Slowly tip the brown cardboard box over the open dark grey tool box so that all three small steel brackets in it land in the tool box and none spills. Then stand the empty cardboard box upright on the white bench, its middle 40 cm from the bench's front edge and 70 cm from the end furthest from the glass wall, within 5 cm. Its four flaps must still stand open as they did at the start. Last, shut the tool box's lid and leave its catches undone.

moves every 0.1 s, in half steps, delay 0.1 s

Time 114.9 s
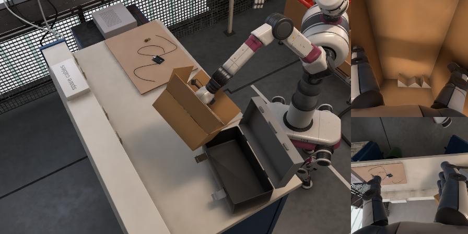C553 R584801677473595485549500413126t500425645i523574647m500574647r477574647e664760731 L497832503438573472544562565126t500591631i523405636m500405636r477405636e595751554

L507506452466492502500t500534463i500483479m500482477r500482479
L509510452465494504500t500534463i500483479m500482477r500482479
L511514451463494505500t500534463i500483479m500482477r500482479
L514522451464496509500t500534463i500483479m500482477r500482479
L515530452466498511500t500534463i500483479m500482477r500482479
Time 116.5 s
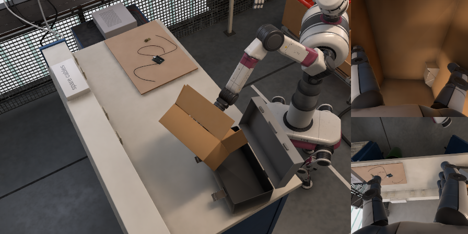C553 R584801677473595485549500413126t500425645i523574647m500574647r477574647e664760731 L503842480433538436527593526126t500591631i523405636m500405636r477405636e586761549

L501498501493496504500t500533463i500483479m500482477r500482479
L501498501486490508500t500533463i500483479m500482477r500482479
L500500503479488512500t500533464i500483479m500482477r500482479
L501500504476486515500t500533464i500483479m500482477r500482479
L503502503476486515500t500533464i500483479m500482477r500482479
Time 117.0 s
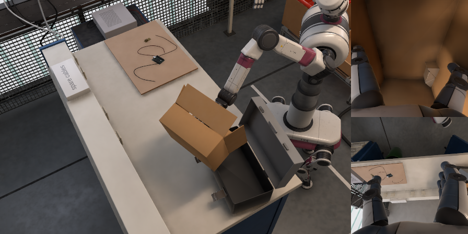C553 R584801677473595485549500413126t500425645i523574647m500574647r477574647e664760731 L503841480435525428518597517126t500591631i523405636m500405636r477405636e583766555

L503500503476486515500t500533464i500483479m500482477r500482479
L501500504473488515500t500533464i500483479m500482477r500482479
L500502503474490514500t500533464i500483479m500482477r500482479
L500502503476490512500t500533464i500483479m500482477r500482479
L501502501479492512500t500533464i500483479m500482477r500482479
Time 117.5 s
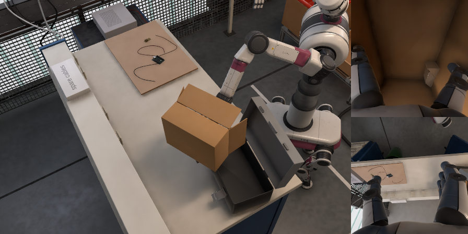C553 R584801677473595485549500413126t500425645i523574647m500574647r477574647e664760731 L503841480442500419504600497126t500591631i523405636m500405636r477405636e576781565

L503502503480496511500t500533464i500483479m500482477r500482479
L503500503481496510500t500533464i500483479m500482477r500482479
L503500503483498508500t500533464i500483479m500482477r500482479
L501500504484498507500t500533464i500483479m500482477r500482479
L503500506486500508500t500533464i500483479m500482477r500482479
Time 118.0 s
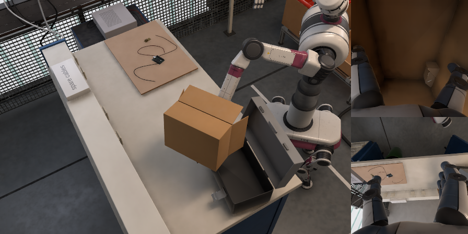C553 R584801677473595485549500413126t500425645i523574647m500574647r477574647e664760731 L504842481446481418495598480126t500591631i523405636m500405636r477405636e573793567

L503500506487500507500t500533464i500483479m500482477r500482479
L506500506487500507500t500533464i500483479m500482477r500482479
L505500509487502507500t500533464i500483479m500482477r500482479
L505500509487502507500t500533464i500483479m500482477r500482479
L507500510487500507500t500533464i500483479m500482477r500482479
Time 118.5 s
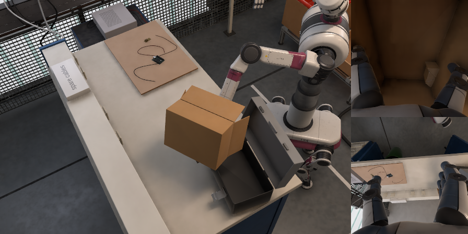C553 R584801677473595485549500413126t500425645i523574647m500574647r477574647e664760731 L505842483447468421488595470126t500591631i523405636m500405636r477405636e572800569

L508498511487500507500t500533464i500483479m500482477r500482479
L507496513487502507500t500533464i500483479m500482477r500482479
L507492513487502507500t500533464i500483479m500482477r500482479
L508492514487500507500t500533464i500483479m500482477r500482479
L511492514487500507500t500533464i500483479m500482477r500482479
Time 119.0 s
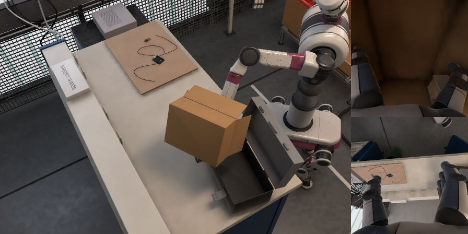C553 R584801677473595485549500413126t500425645i523574647m500574647r477574647e664760731 L507841486449456426482590460126t500591631i523405636m500405636r477405636e571806570

L511494514489500505500t500533464i500483479m500482477r500482479
L510494513491500505500t500533464i500483479m500482477r500482479
L507494510493500504500t500533464i500483479m500482477r500482479
L503498506494500503500t500533464i500483479m500482477r500482479
Lt500533464i500483479m500482477r500482479
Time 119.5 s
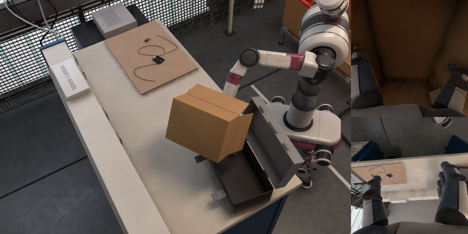C553 R584801677473595485549500413126t500425645i523574647m500574647r477574647e664760731 L509839490452448430477585453126t500591631i523405636m500405636r477405636e571810571

L500500500t500533464i500483479m500482477r500482479
L500498500t500533464i500483479m500482477r500482479
Lt500533464i500483479m500482477r500482479
L500498500496496501500t500533464i500483479m500482477r500482479
L501496499493492504500t500533464i500483479m500482477r500482479
L501496499489488505500t500533464i500483479m500482477r500482479
